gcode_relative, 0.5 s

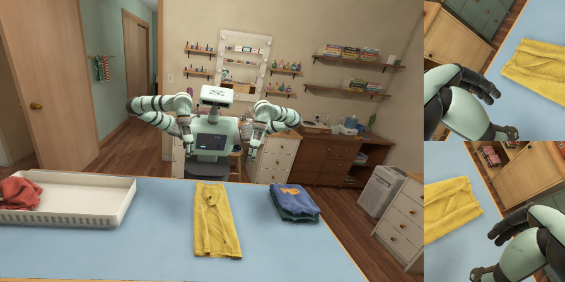R 494 -146 1133, -23 -7 -97, 92 30 -24, 42, tips 12 12 105, 18 66 106, 3 67 106. L 491 141 1132, -23 8 -97, -92 30 25, 41, tips 12 -13 104, 18 -66 105, 3 -67 105. Base. Camera 1224 -138 1514, -91 12 -41, 8 99 11

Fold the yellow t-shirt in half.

T1 G91 G1 X2.0 Y0.6 Z-1.2 A0.0 B0.0 C0.0 S41.9
T2 G91 G1 X2.1 Y-0.1 Z-0.9 A0.0 B0.2 C0.0 S41.6
M100 (base) -37.0 0.0 0.0
